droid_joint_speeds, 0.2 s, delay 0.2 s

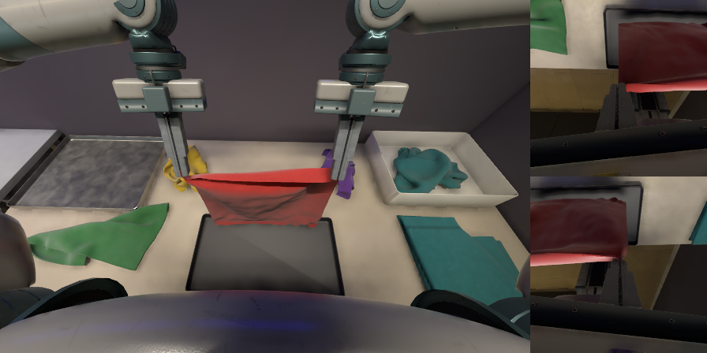R joints 116 37 -101 125 -45 86 -88, 354 -138 366, -43 0 -91, -16 -98 7, 2. L joints 102 43 -84 126 131 -98 97, 355 181 364, -43 0 -90, 15 -99 -7, 2. Torso joints 765. Base. Camera 126 3 678, 57 2 -82, 3 -100 0

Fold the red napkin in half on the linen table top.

[-0.19, -0.07, -0.08, -0.36, -0.19, 0.08, -0.26, 0.99, -0.17, -0.09, -0.08, -0.38, -0.25, -0.08, -0.30, 0.99, 0.000, 0.000, 0.000, 0.00]
